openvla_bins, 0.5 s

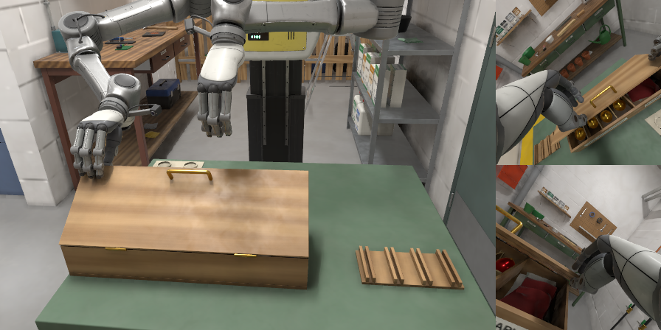R -302 14 789, -4 99 -14, -11 -15 -98, 17, tips 16 34 135, 25 67 136, 7 67 135, -12 67 131. L -59 -77 738, 4 86 51, 19 -51 84, 25, tips 15 -31 134, 25 -72 135, 6 -72 135, -11 -73 131. Base. Camera 539, -3 -88 -47

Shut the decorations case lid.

129 134 139 117 128 130 40 128 128 128 128 128 128 128 128 128 128 128 128 82 148 115 129 116 121 60 128 127 127 128 128 129 128 127 128 128 129 128 128 128 128
